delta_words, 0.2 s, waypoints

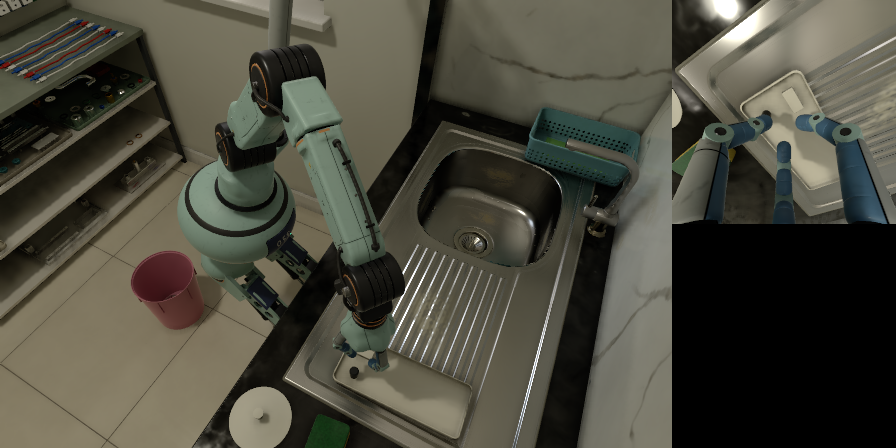R 50 809 355, 0 100 0, 100 0 4, 32, tips 0 -24 147, 21 12 146, -20 12 147. Base. Camera 1714, -1 77 64, 100 1 0

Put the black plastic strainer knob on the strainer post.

R left 14 down 16 near 19 ccw 1 close 1t500500500i499501500m500500500 B500500500
